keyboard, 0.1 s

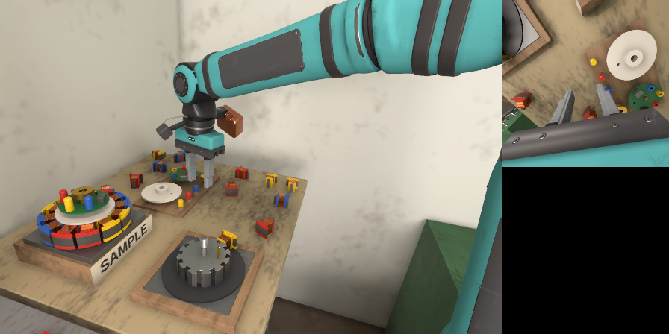R -102 324 622, 1 100 -1, -83 1 56, 42. Base. Camera 408, 3 42 91, 100 -6 0

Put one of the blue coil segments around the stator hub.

> a8 w20 z2
